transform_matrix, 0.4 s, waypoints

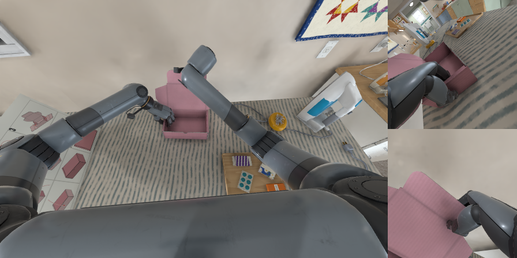R 653 -61 1091, 8 -1 -100, 99 -9 8, 4, tips 17 37 122, 25 58 123, 6 58 123, -13 57 121. L 525 109 938, 0 -1 -100, 17 99 -1, 5, tips 17 -39 122, 25 -60 124, 6 -60 124, -14 -59 120. Base. Head -5 59. Camera 116 -5 1553, 51 -4 -86, -8 -100 0
right matrix: 0.093 0.992 0.081 0.653 0.996 -0.093 -0.011 -0.061 -0.004 0.081 -0.997 1.091; gripper: 0.004; thumb: 0.017 0.037 0.122; index: 0.025 0.058 0.123; middle: 0.006 0.058 0.123; ring: -0.013 0.057 0.121
left matrix: -0.986 0.169 0.002 0.525 0.169 0.985 -0.010 0.109 -0.004 -0.010 -1.000 0.938; gripper: 0.005; thumb: 0.017 -0.039 0.122; index: 0.025 -0.060 0.124; middle: 0.006 -0.060 0.124; ring: -0.014 -0.059 0.120
base: 0.000 0.000 0.000
head: -0.079 1.032

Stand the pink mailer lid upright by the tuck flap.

right matrix: 0.098 0.928 0.360 0.643 0.995 -0.086 -0.048 -0.061 -0.013 0.363 -0.932 1.092; gripper: 0.000; thumb: 0.018 0.050 0.118; index: 0.024 0.052 0.121; middle: 0.006 0.055 0.122; ring: -0.013 0.055 0.121
left matrix: -0.985 0.170 -0.001 0.525 0.170 0.985 -0.007 0.109 -0.001 -0.007 -1.000 0.933; gripper: 0.000; thumb: 0.020 -0.052 0.118; index: 0.025 -0.050 0.121; middle: 0.006 -0.059 0.123; ring: -0.014 -0.058 0.120
head: -0.077 1.031
